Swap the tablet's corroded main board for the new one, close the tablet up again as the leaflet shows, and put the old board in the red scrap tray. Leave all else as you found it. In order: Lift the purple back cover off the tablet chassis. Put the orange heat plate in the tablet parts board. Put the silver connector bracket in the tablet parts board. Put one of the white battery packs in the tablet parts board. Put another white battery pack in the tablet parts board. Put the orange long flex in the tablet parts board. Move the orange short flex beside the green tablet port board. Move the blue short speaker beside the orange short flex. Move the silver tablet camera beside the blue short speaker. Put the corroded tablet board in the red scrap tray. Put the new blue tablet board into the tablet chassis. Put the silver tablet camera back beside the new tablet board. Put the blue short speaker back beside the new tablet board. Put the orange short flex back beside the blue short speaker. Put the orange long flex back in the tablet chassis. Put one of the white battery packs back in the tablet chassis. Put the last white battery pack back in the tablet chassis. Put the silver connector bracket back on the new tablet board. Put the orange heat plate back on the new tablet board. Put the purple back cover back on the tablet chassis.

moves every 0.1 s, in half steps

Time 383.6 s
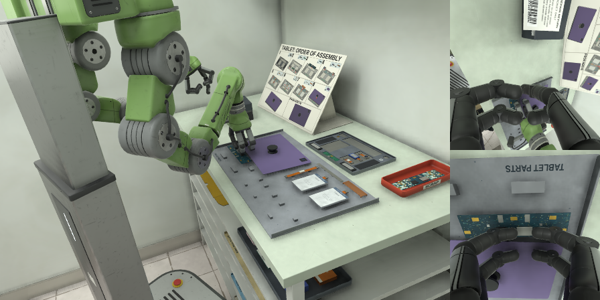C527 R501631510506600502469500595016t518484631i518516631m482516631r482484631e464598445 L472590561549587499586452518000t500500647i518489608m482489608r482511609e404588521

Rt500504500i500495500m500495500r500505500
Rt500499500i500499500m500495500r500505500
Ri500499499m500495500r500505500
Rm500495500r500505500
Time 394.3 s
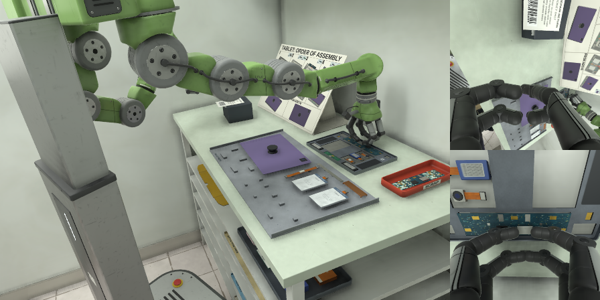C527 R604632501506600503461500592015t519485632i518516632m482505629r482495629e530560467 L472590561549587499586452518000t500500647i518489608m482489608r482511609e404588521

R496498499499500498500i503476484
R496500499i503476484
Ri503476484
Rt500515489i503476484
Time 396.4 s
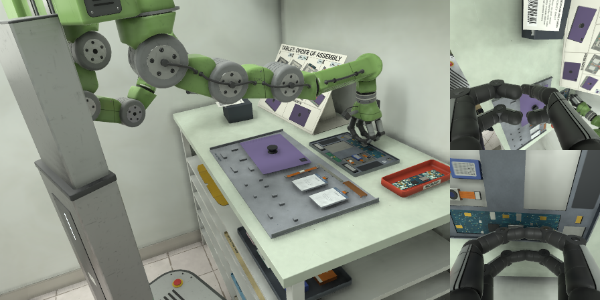C527 R604632501507600502461500592000t519494630i518505630m482505630r482495631e530562467 L472590561549587499586452518000t500500647i518489608m482489608r482511609e404588521

R502498482r500520485
R501500485
R498500490
hold
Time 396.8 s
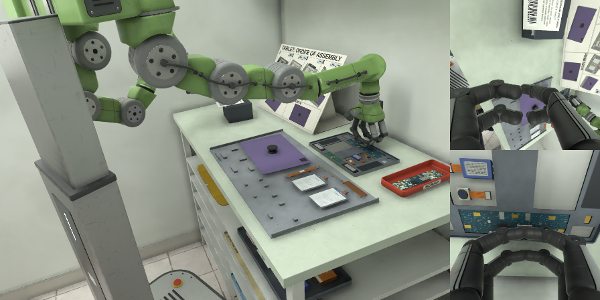C527 R605632498506600502461500592000t519494630i518505630m482505630r482495631e530562465 L472589561549587499586452518000t500500647i518489608m482489608r482511609e404588521

hold
hold
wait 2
R496498499
R496500499
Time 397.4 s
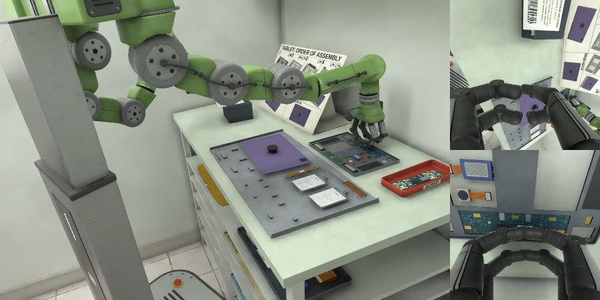C527 R605633498506600502461500592000t519494630i518505630m482505630r482495631e530563465 L472590561549587499586452518000t500500647i518489608m482489608r482511609e404588521

hold
R497500499
R497500499
R497500497
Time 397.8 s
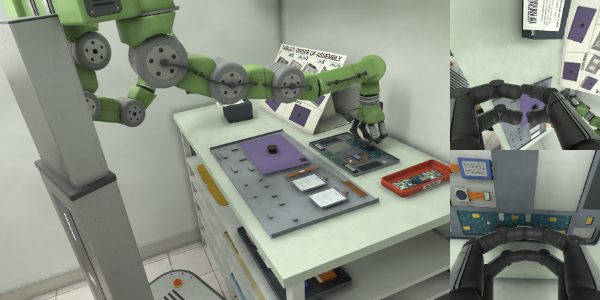C527 R605633498506600502461500592000t519494630i518505630m482505630r482495631e530562465 L472590561549587499586452518000t500500647i518489608m482489608r482511609e404588521

R497500497
R495500498
hold
R496502499
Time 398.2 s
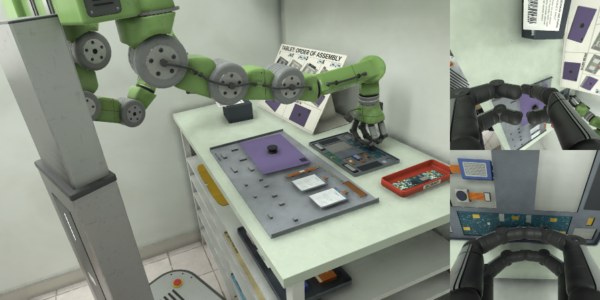C527 R605633498506600502461500592000t519494630i518505630m482505630r482495631e530563465 L472589561549587499586452518000t500500647i518489608m482489608r482511609e404588521

hold
R495504498
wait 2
R495506498
hold
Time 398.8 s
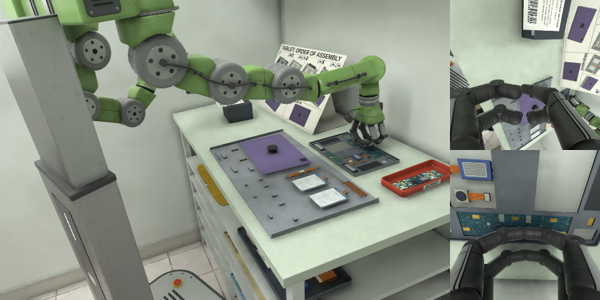C527 R605634498506600502461500592000t519495629i518505629m482505630r482495631e530563465 L472590561549587499586452518000t500500647i518489608m482489608r482511609e404588521

R497506499i500482487
R497508499
R495508498
R495510498i500482488
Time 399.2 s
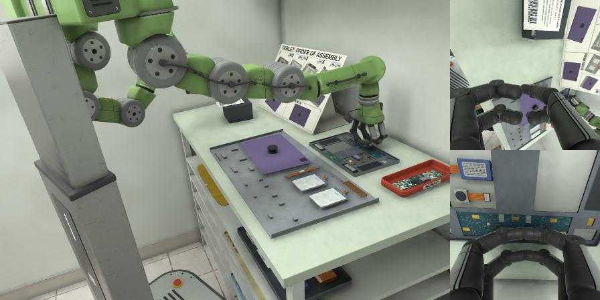C527 R605634498507600502461500592000t519495629i518505629m482505630r482495631e530562465 L472589561549587499586452518000t500500647i518489608m482489608r482511609e404588521

hold
R497512497
hold
hold
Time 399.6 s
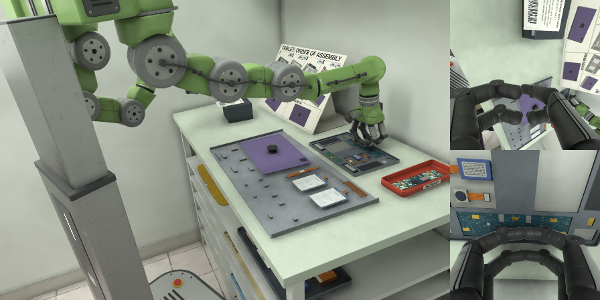C527 R605634498506600502461500592000t519495629i518505629m482505630r482495631e530562465 L472589561549587499586452518000t500500647i518489608m482489608r482511609e404588521

hold
R497514499
R497516499
R496518499
R495520498
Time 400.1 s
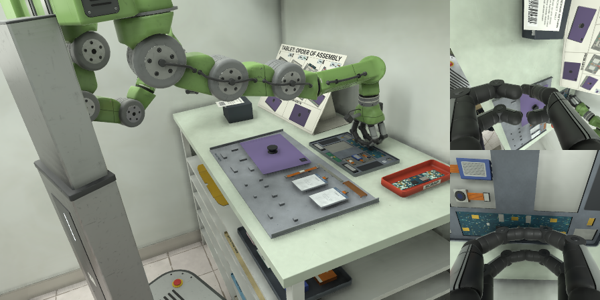C527 R605634498506600502461500592000t519495628i518504629m482505630r482495631e531561466 L472589561549587499586452518000t500500647i518489608m482489608r482511609e404588521

R497522497
R497524499
hold
hold
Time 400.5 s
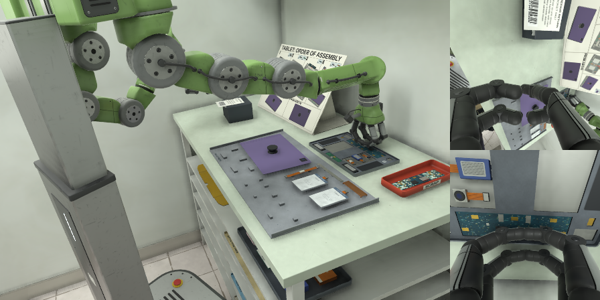C527 R605634498506600502461500592000t519494628i518504628m482505630r482495631e531559466 L472589561549587499586452518000t500500647i518489608m482489608r482511609e404588521

hold
R497508497
R495494498
R497488499
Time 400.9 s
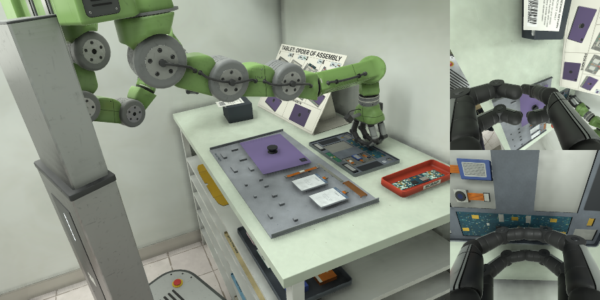C527 R605634498506600502461500592000t519495629i518504629m482505630r482495631e530561466 L473590561549587499586452518000t500500647i518489608m482489608r482511609e404588521

R497482499
hold
hold
R496496499
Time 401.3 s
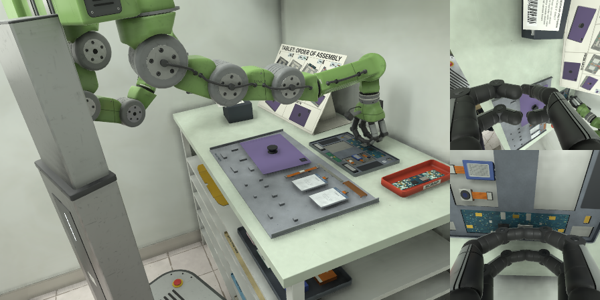C527 R605632498506600502461500592000t519495629i518504629m482505630r482495631e530563465 L472589561549587499586452518000t500500647i518489608m482489608r482511609e404588521

hold
hold
hold
R495490493t499509494i500484489m500482487r500518487e497518497
